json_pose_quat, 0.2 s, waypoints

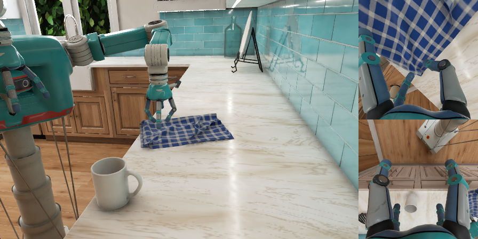R 418 1 233, 0 0 -100, 0 100 0, 126, tips 0 -73 123, 72 0 123, 0 72 123, -72 0 123. L 419 404 83, -1 0 -100, 57 82 -1, 29, tips 0 21 123, 96 0 108, 0 -21 123, -96 0 108. Camera 1141 -23 401, -77 53 -36, 58 81 -3
{"right": {"position": [0.418, 0.001, 0.233], "rotation": [0.001, 0.000, -1.000, 0.000], "gripper": 0.126, "thumb": [0.000, -0.073, 0.123], "index": [0.072, 0.000, 0.123], "middle": [0.000, 0.072, 0.123], "ring": [-0.072, 0.000, 0.123]}, "left": {"position": [0.419, 0.404, 0.083], "rotation": [0.005, -0.301, -0.954, 0.002], "gripper": 0.029, "thumb": [0.000, 0.021, 0.123], "index": [0.096, 0.000, 0.108], "middle": [0.000, -0.021, 0.123], "ring": [-0.096, 0.000, 0.108]}}

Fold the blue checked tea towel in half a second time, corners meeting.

{"right": {"position": [0.419, 0.001, 0.233]}, "left": {"position": [0.417, 0.432, 0.089], "rotation": [0.006, -0.352, -0.936, 0.002], "middle": [0.000, -0.022, 0.123]}}
